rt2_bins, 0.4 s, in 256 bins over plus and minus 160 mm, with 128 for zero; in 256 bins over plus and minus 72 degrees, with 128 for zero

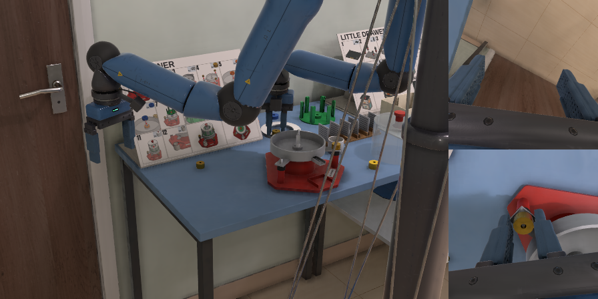R 393 -126 86, 0 -1 -100, -86 -52 1, 30. L 499 397 177, 0 0 -100, 0 100 0, 94. Base. Camera -515 1176 749, 59 -69 -42, -76 -65 -1

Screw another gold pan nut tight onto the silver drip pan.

0 128 128 129 128 127 186 255 128 128 128 128 128 128 0 128 128 128
